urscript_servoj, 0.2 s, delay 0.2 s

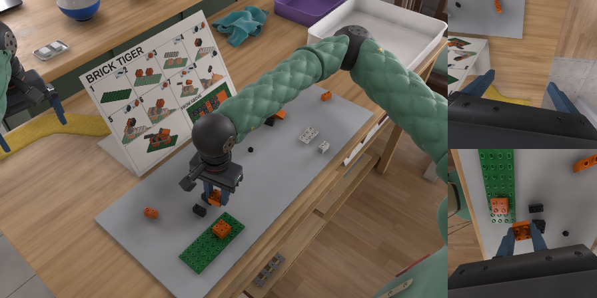R joints 94 21 -85 119 -84 94 -13, 558 101 70, 0 0 -100, 93 37 0, 31. L joints 97 49 -70 89 94 -115 41, 820 367 266, 0 0 -100, 0 100 0, 110. Torso joints 459. Camera 126 427 829, 52 -42 -74, -64 -76 -2
servoj([1.6382, 0.3615, -1.4820, 2.0804, -1.4670, 1.6388, -0.2234]) # right
rq_move(184) # right
servoj([1.6875, 0.8619, -1.2135, 1.5462, 1.6358, -2.0127, 0.7117]) # left
rq_move(0) # left
set_torso([0.459])

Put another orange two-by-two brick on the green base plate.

servoj([1.6492, 0.2143, -1.4875, 2.0586, -1.4679, 1.6231, 0.0718]) # right
rq_move(214) # right
servoj([1.6878, 0.8611, -1.2136, 1.5466, 1.6357, -2.0128, 0.7127]) # left
